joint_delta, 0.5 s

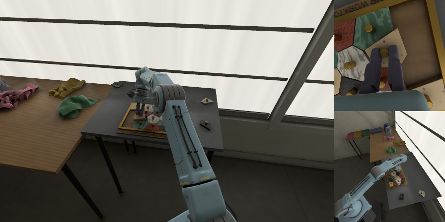R joints 12 63 13 46 -35 131 -11, 656 -14 893, -49 43 -76, 65 76 1, 12. Torso joints 448. Base. Head -27 40. Camera 16 146 1446, 68 -35 -64, -45 -89 0

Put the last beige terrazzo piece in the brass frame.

R503501498507494502493495 B500500500
